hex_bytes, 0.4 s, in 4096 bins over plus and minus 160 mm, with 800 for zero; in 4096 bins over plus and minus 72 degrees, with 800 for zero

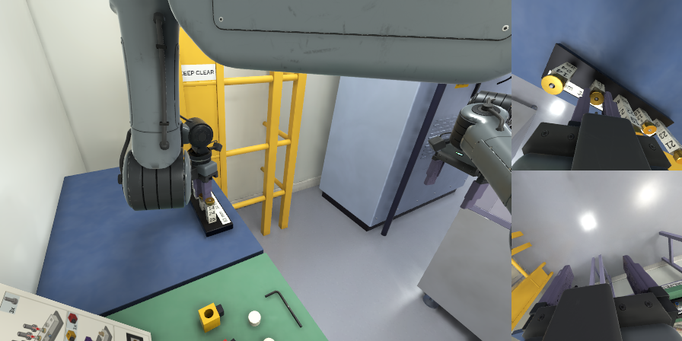R 498 342 518, 0 100 0, 27 0 -96, 94. L -151 463 645, 0 100 0, -78 0 62, 26. Base. Camera 538, 2 50 87, 100 -3 0

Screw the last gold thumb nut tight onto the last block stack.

8008008008008008000008018008007FF7F48CEFFF800800800
